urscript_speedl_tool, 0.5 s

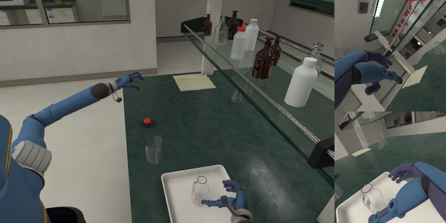R 177 704 500, -53 53 66, 78 0 63, 104, tips 15 -18 141, 23 101 142, 6 102 142, -10 102 137. L -185 615 1160, 52 65 55, -45 76 -47, 49, tips 24 -39 144, 24 -103 142, 6 -104 142, -9 -23 72. Camera 846, 0 56 83, 100 0 0

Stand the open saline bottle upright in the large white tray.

speedl(in_tool([0.039, 0.000, -0.054, 0.00, 0.00, 0.00]), a=5) # right
rq_move(26) # right
set_thumb([0.000, 0.000, 0.000]) # right
set_index([0.000, 0.000, 0.000]) # right
set_middle([0.000, 0.000, 0.000]) # right
set_ring([0.000, 0.000, 0.000]) # right
speedl(in_tool([0.001, 0.000, 0.000, 0.00, 0.00, 0.00]), a=5) # left
rq_move(148) # left
set_thumb([0.000, 0.000, 0.000]) # left
set_index([0.000, 0.000, 0.000]) # left
set_middle([0.000, 0.000, 0.000]) # left
set_ring([0.000, 0.000, 0.000]) # left
